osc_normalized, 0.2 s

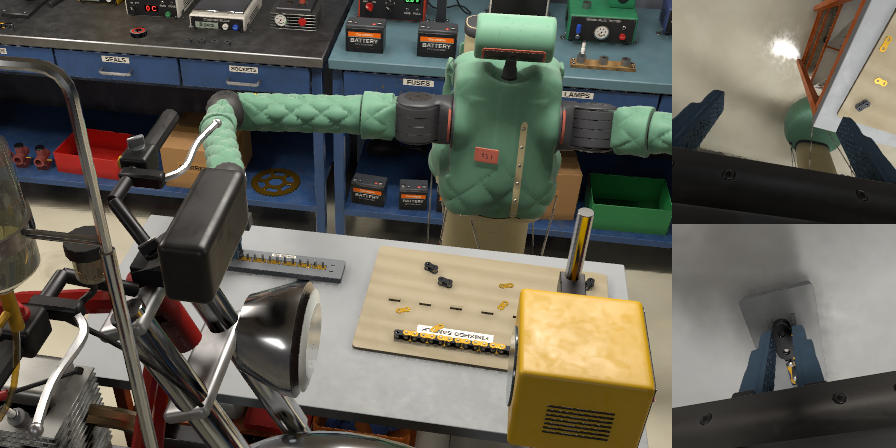R 578 -661 42, 0 0 -100, -100 7 0, 17. L 647 425 279, 0 0 -100, 0 -100 0, 110. Base. Camera 2142 -201 1342, -79 -11 -60, -12 99 -1

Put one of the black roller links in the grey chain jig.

[-0.006, 0.001, -0.017, 0.000, 0.000, 0.000, 1.00, 0.000, 0.000, 0.000, 0.000, 0.000, 0.000, -1.00, 0.000, 0.000, 0.000]
